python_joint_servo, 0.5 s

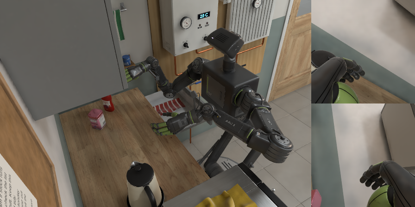R joints 30 29 19 127 44 -77 -44, 519 -343 1199, 80 -28 -53, 55 67 49, 51, tips 14 14 124, 21 80 125, 4 80 125, -13 80 122, -27 83 109. L joints 106 64 -88 131 45 -50 142, 500 120 1253, 44 -83 -34, -88 -47 0, 73, tips 15 -3 124, 21 -91 125, 4 -91 125, -13 -91 122, -27 -93 108. Torso joints 460. Base. Camera 803 876 2002, -28 -73 -62, -90 43 -9
right.servo_j([0.522, 0.514, 0.327, 2.218, 0.771, -1.348, -0.764])
right.gripper.move(0.051)
right.move_thumb(0.014, 0.014, 0.124)
right.move_index(0.021, 0.080, 0.125)
right.move_middle(0.004, 0.080, 0.125)
right.move_ring(-0.013, 0.080, 0.122)
right.move_little(-0.027, 0.083, 0.109)
left.servo_j([1.844, 1.126, -1.528, 2.280, 0.783, -0.868, 2.480])
left.gripper.move(0.073)
left.move_thumb(0.015, -0.003, 0.124)
left.move_index(0.021, -0.091, 0.125)
left.move_middle(0.004, -0.091, 0.125)
left.move_ring(-0.013, -0.091, 0.122)
left.move_little(-0.027, -0.093, 0.108)
torso.move(0.460)
base.move(0.000, 0.000, 0.000)

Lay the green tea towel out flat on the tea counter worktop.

right.servo_j([0.530, 0.462, 0.609, 2.177, 0.823, -1.245, -1.452])
right.move_thumb(0.015, 0.014, 0.124)
left.servo_j([1.841, 1.126, -1.529, 2.280, 0.778, -0.867, 2.482])
left.move_ring(-0.013, -0.092, 0.122)
torso.move(0.461)
